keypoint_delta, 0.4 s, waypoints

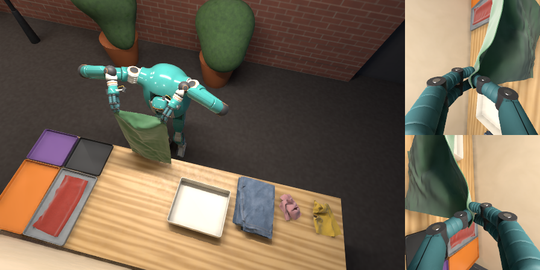R -469 1150 795, 16 54 -83, -13 -82 -56, 0, tips 0 -5 146, 12 2 145, -12 7 148. L -174 1150 729, -51 54 -67, 13 82 56, 0, tips 0 4 146, 12 -4 147, -12 -5 147. Base. Camera 2483, 5 87 48, 100 -5 0

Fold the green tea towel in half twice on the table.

R506510530501504502500497497t500528482i500482489m500476487 L505510529501501500501501500t500472482i500521489m500523488 B500500500
